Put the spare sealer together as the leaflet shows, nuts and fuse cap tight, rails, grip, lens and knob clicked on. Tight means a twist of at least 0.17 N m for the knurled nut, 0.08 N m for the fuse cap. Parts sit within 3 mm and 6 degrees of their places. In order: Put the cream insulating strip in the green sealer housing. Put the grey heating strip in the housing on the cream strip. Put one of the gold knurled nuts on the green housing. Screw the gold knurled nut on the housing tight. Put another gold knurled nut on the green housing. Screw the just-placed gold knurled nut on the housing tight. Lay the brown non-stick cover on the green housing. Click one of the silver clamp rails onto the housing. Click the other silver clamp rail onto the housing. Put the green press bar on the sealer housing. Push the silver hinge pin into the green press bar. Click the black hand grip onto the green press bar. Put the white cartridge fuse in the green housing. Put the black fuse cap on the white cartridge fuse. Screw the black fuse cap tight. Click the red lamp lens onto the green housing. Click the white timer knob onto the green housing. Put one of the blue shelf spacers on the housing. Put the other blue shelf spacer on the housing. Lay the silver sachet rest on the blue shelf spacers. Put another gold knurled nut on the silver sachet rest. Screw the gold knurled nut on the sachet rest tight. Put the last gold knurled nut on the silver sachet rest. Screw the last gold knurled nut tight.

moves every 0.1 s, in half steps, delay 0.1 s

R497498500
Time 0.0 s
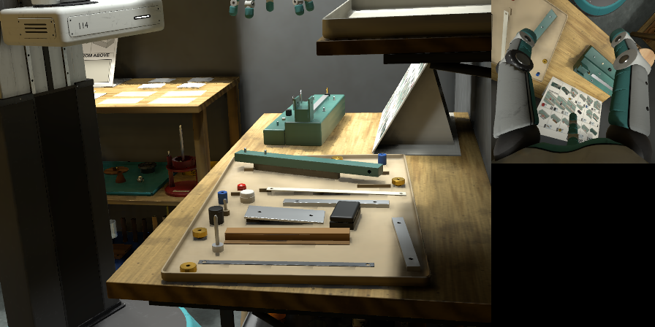C517 R512522636500600500557500582158t500410647i585472647m553573647r447573647l415472647e426404643

B502499505
B506495517
B512490534
B518485548
B522482559
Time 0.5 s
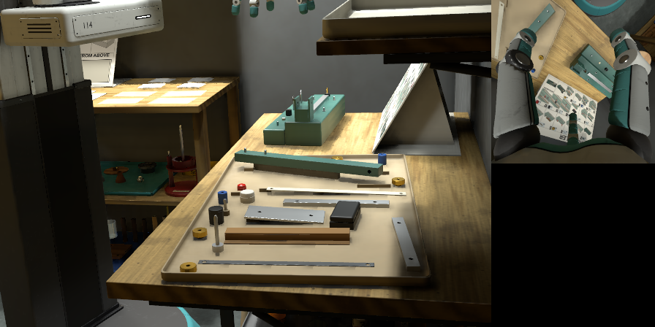C517 R515522643500600500549500587158t500410647i585472647m553573647r447573647l415472647e429404641

B525481565
B525481566
B523482562
B520485554
B515489541
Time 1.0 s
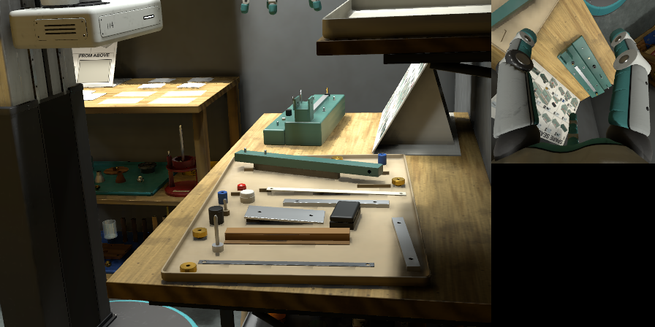C517 R520522657500600500530500596158t500410647i585472647m553573647r447573647l415472647e435404638

B509493525
hold
hold
hold
hold
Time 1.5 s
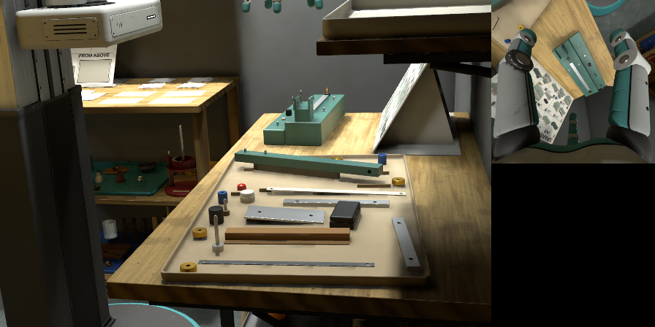C517 R520522662500600500523500597158t500410647i585472647m553573647r447573647l415472647e438404637

hold
R488476483501504502500
R476454464501510502500
R455458430501522504500
R436474403500530508500
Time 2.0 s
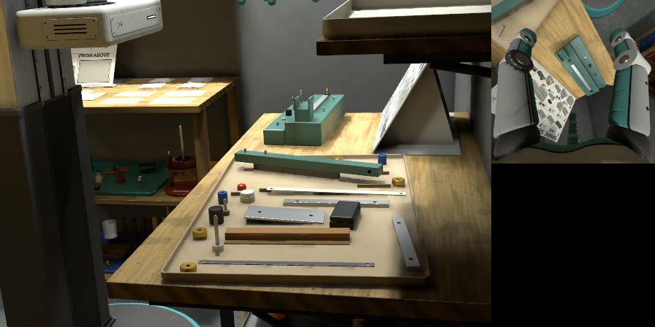C517 R515515654498600501532500595158t500410647i585472647m553573647r447573647l415472647e430401633

R429482388501534510500
R428486384499536511500
R428486384497536511500
R428486384497534511500
R426488385497534511500
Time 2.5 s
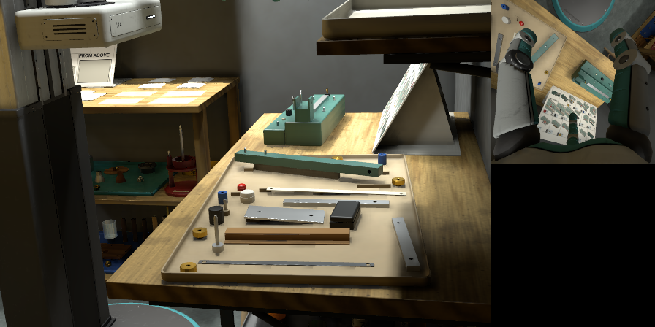C517 R495511623490599503561504579158t500410647i585472647m553573647r447573647l415472647e413399628

R426488383495536510500
R427488382494536508500
R427488382494534508500
R426488385494534506500
R426488385493536504500
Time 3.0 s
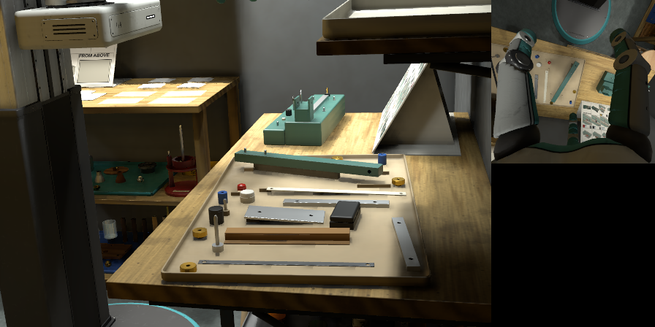C517 R477508595485599505581510558158t500410647i585472647m553573647r447573647l415472647e406399629

R427488382492536502500
R427486382491534499500
R426488383491534497500
R426488383490536495500
R427488382490536495500
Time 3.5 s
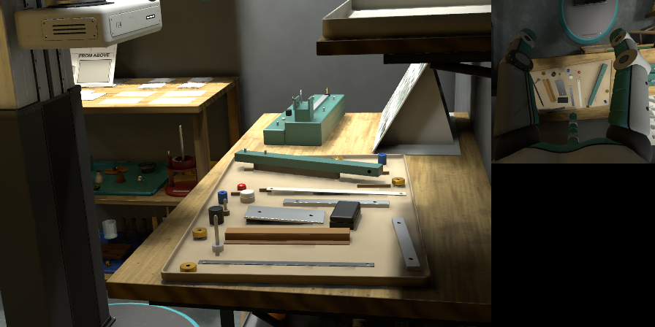C517 R455505561489599504597510523158t500410647i585472647m553573647r447573647l414472647e406399631

R427486382492534494500
R427488382494534494500
R426488383494536494500
R426490385494536494500
R432496391494534494500
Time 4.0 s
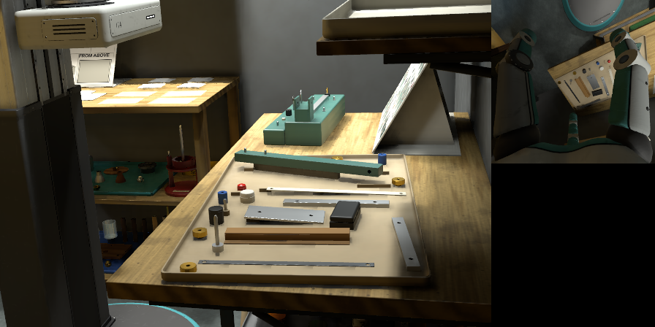C517 R435502531497600502599503489158t500410647i585472647m553573647r447573647l414472647e411399619

R449512418494524495500
R467526449497514497500
R486520477
R496506493498502501500
R500500500
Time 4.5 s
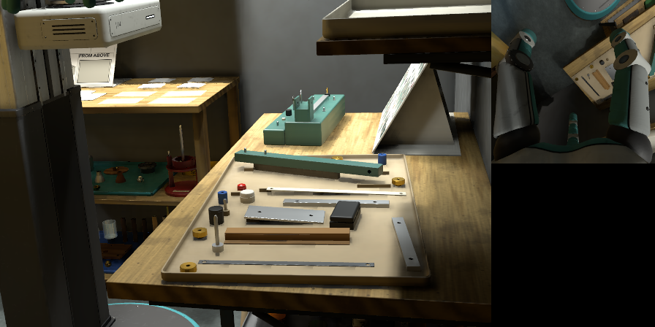C517 R427505518501600501597499477158t500410647i585472647m553573647r447573647l414472647e411401609

hold
hold
hold
R500502500
R500508500e500508500
R501518502e500520500
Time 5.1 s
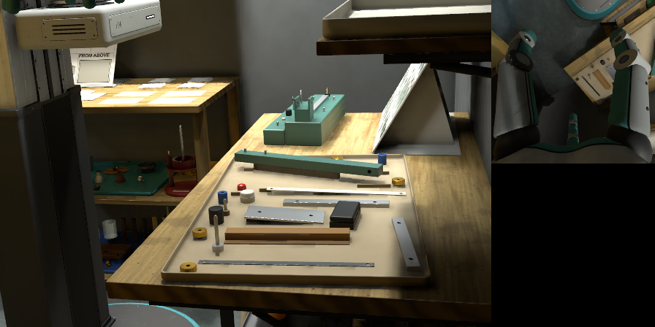C517 R427506518500600500597500477158t500410647i585472647m553573647r447573647l414472647e412401609

R501526502e501530502
R500534500e500538500
R498542501e500542500
R499550503e501544496
R501550502e501542497
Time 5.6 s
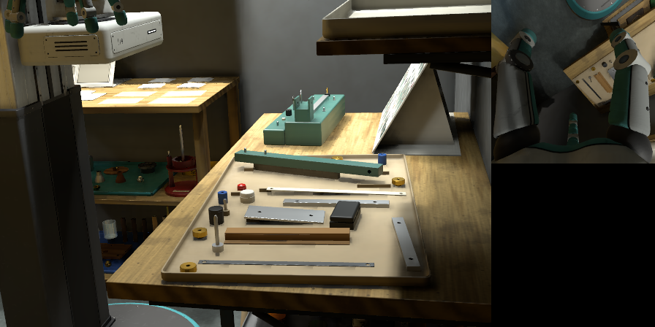C517 R427517518500600500597500477158t500410647i585472647m553573647r447573647l414472647e412411609

R500546500e501542497
R500542500e500542500
R500540500e500542500
R501536502e501540502
R501538502e500540500
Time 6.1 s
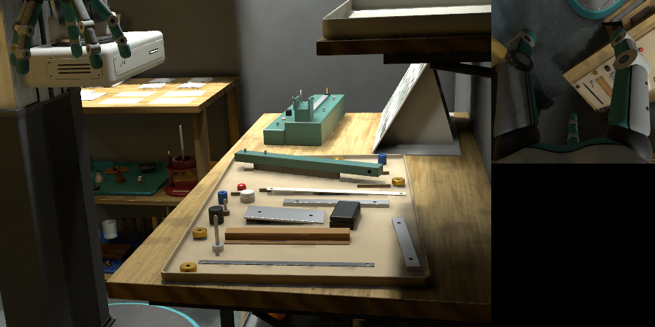C517 R427529518500600500597500477158t500410647i585472647m553573647r447573647l414472647e412423608

R500538500e500540500
R498540501e500540500
R498538501e500540500
R501536502e501540502
R501538502e500540500
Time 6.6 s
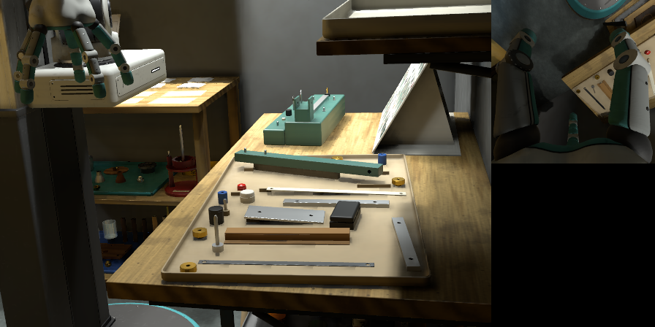C517 R427540518500600500597500477158t500410647i585472647m553573647r447573647l414472647e412434608

R500538500e500540500
R500540500e500540500
R500540500e500540500
R499538503e500540500
R499538503e500540500
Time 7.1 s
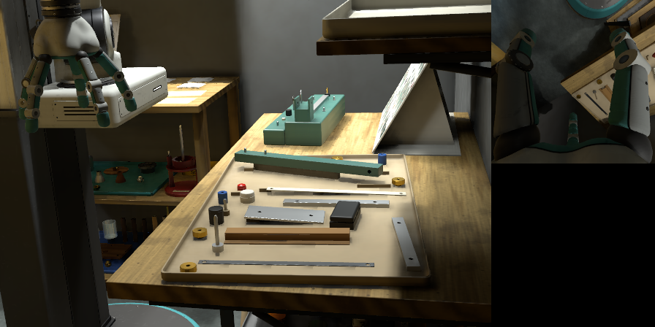C517 R427550518500600500597500477158t500410647i585472647m553573647r447573647l414472647e412443608

R500540500e500540500
R500538500e500540500
R500536500e500540500
R501536502e501540502
R501534502e499540503
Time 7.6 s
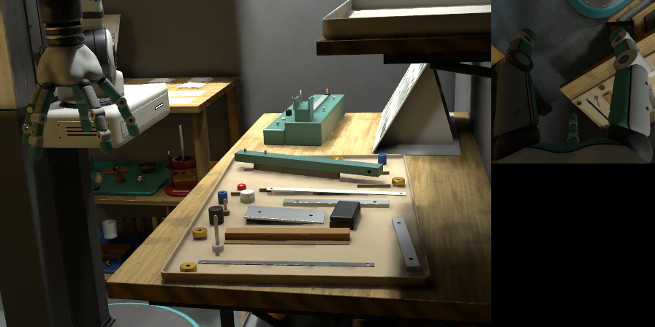C517 R427562518500600500597500477158t500410647i585472647m553573647r447573647l414472647e412456609

R500524500e499536504
R500514500e499524503
hold
hold
hold
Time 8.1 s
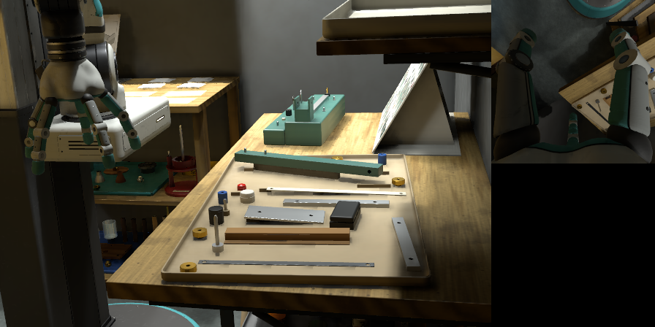C517 R427566518500600500597500477158t500410647i585472647m553573647r447573647l414472647e412461609

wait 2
E499497
E496480
E491455
E487437
E487439
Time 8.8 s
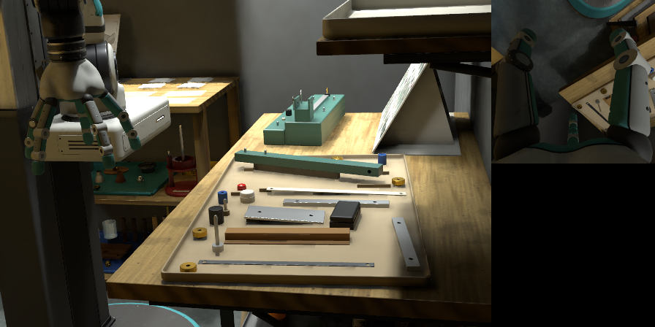C517 R427566518500600500597500477158t500410647i585472647m553573647r447573647l414472647e412461609

E491459
hold
hold
hold
hold
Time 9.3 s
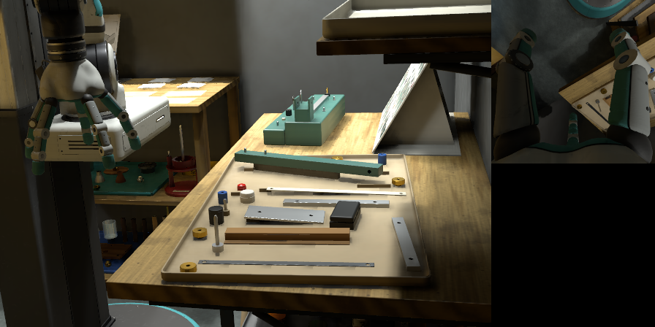C517 R427566518500600500597500477158t500410647i585472647m553573647r447573647l414472647e411461609

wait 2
Ri501500500l499500500
Ri506498497l494498497
Ri515495492l485495492
Ri518494489l482494489
hold
Ri512496491l488496491
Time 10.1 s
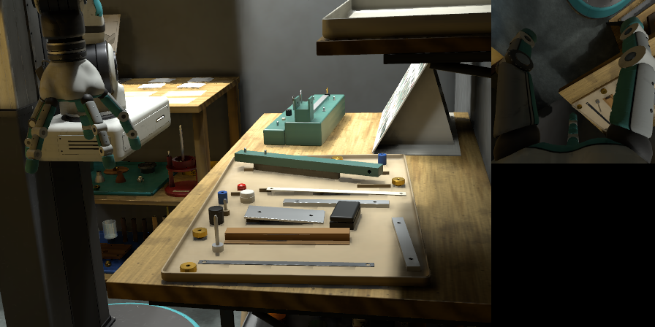C517 R427566518500600500597500477158t500410647i600467639m553573647r447573647l400467639e412461609

Ri509497493l491497493
hold
Ri505498496l495498496
R508500503500496500500t500502500m499498500r501498500
R531504514500486500500t500506500m496495500r504495500
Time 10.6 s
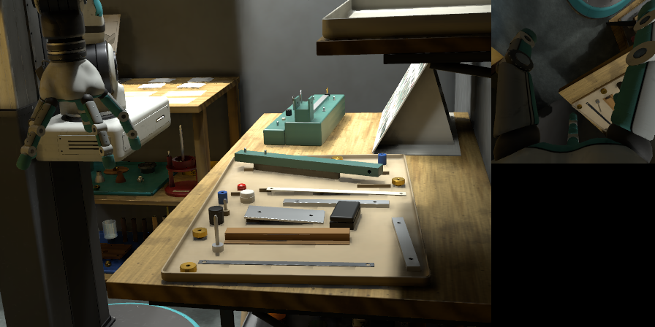C517 R428566518500600500598500478158t500410647i612463630m553572647r447572647l388463629e412461609

R561510526497474499500t500509500m495493500r505493500
R591514536497460497500t500511500m494492500r506492500
R612516545499450496500t500510500m494492500r506492500
R619516549497446497500t500507500m494491500r506491500
R621518548497444497500t500505500m494491500r506491500
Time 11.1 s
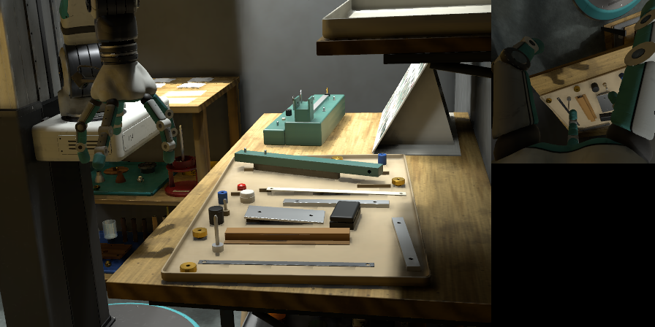C517 R453570528502600498599498516134t500425647i613463629m544560647r456560647l387463629e415461612

R621518548497444497500t500505500m494491500r506491500
R621518548497446497500t500506500m493491500r507491500
R619518549497446497500t500507500m493491500r507491500
R619518549496444495500t500508500m493491500r507491500
R621518548496444495500t500508500m493491500r507491500
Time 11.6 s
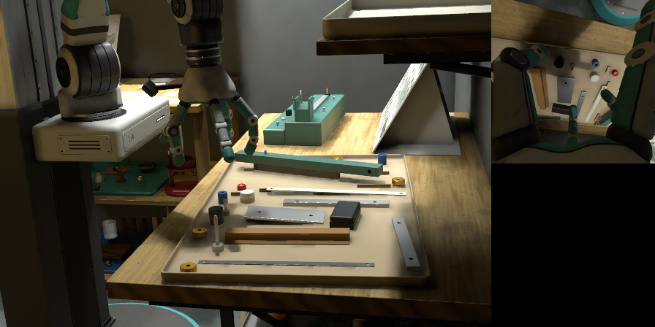C517 R486575540505600496577499564106t500434647i613463629m534547647r466547647l387463629e425462609

R621518548495446498500t500508500m493491500r507491500
R620518546495446498500t500508500m493491499r507490499
R620520546495446498500t500508500m493490495r507490495
R616522546495448498500t500509500m493490491r507490491
R604526542496452500500t500510500m494491489r507491489
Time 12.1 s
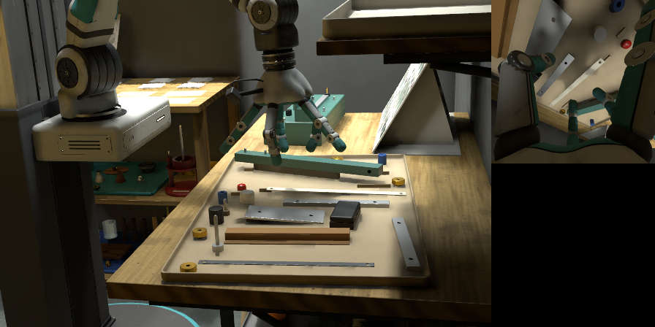C517 R517580552507600495540502592077t500445647i613463629m525535644r475534644l387463629e438467606

R573532528500466504500t500511498m494492490r506492490
R540534515500482506500t500511494m494492494r506492494
R515520505501492504500t500511490m494491497r506491497
R503504501t500511488m494492499r506492499
Rt500511491m497495499r503495499
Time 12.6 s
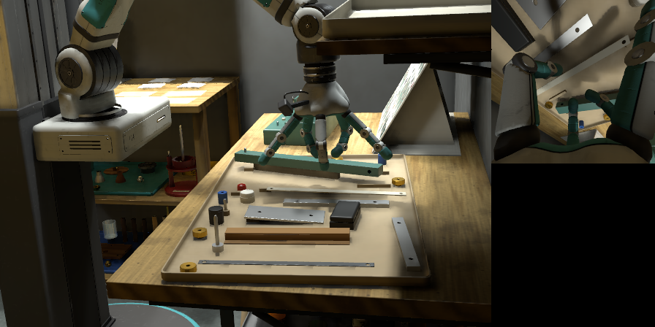C517 R531587557504600496519504598041t500464638i613463629m515520633r485520633l387463629e451474604

Rt500510495m497496500r503496500
Rt500508499
Rt500506500
Rt500505500
R497496499t500502499m499499499r501499499
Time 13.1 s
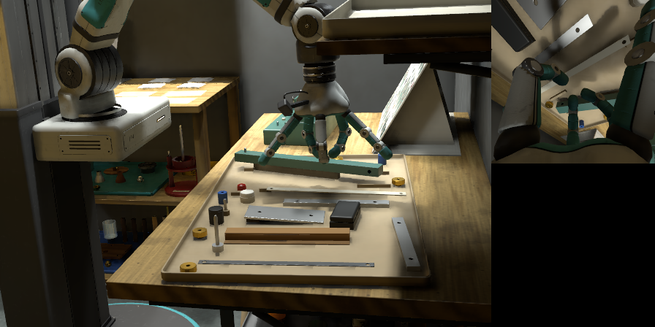C517 R531587557504600496519504598027t500476633i613463629m512517633r488516633l387463629e451474604

Rt500503498i499501501m498497498r502498498l501501501
Rt500502500i500501500m499500500r500500499l500501500
Rt500502499m499499499r501499499
Rt500501501i501500499m501502501r499501501l499500499
R496514501501502502500m501501501
R495534504500502504500m501501501
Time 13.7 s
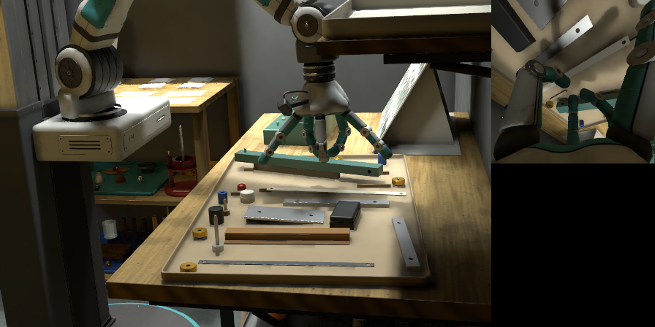C517 R530588557503600496519503598024t500480632i612464629m511516632r489516632l387464629e452474603

R495546504500502506500
R494546502502502506500
R494540502502502506500
R496532500
R497526499500500504500
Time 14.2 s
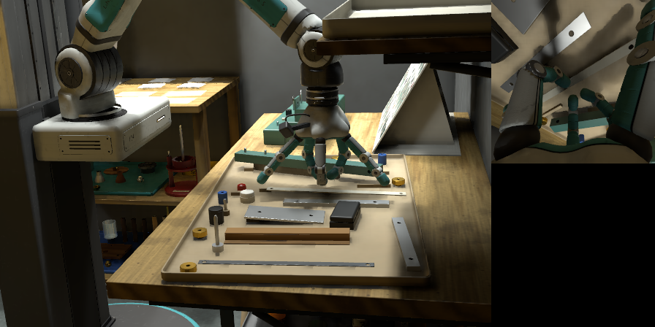C517 R530600558498600497521503598024t500480633i613464629m512516633r488516633l387464629e457479601

R497522499
R498514501501500502500
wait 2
Rt500501500m500499500
Rt500504500m497496500r502497500
Rt500505500r503496500
